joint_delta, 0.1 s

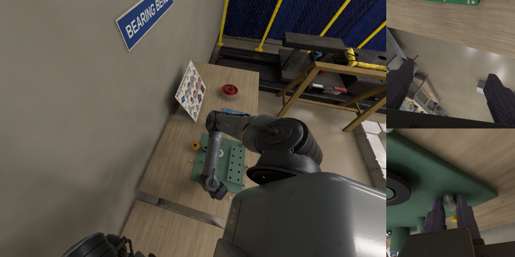R joints 39 34 -120 110 -51 -92 12, 195 -216 891, 50 -28 -82, 49 87 0, 19. L joints 118 19 -122 135 -70 43 11, 200 189 1239, -53 37 -76, -15 -93 -35, 94. Torso joints 648. Base. Head -66 60. Camera 187 -61 1764, 20 -45 -87, -91 -41 0

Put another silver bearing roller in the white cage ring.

R500500500500500500500482 B500500500 E500500
